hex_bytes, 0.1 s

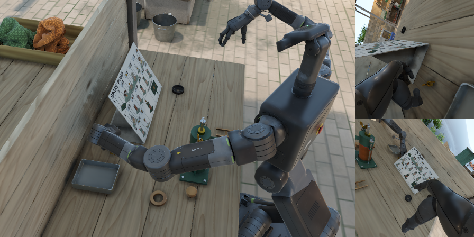R 312 895 1405, -8 100 -3, -94 -9 -32, 96, tips 15 -12 123, 24 103 125, 7 106 125, -10 40 66, -21 39 60. L -231 1180 996, -30 94 19, -54 0 -84, 17, tips 17 -25 106, 17 -69 108, 6 -43 75, -10 -40 66, -21 -39 59. Base. Camera 2000, 4 71 70, 100 -6 0

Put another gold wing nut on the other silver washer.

80080080080080080000080080080080080080080080080080080080080080080080580180D800800800D3F800800800800800800800800800800800800800800800800800800
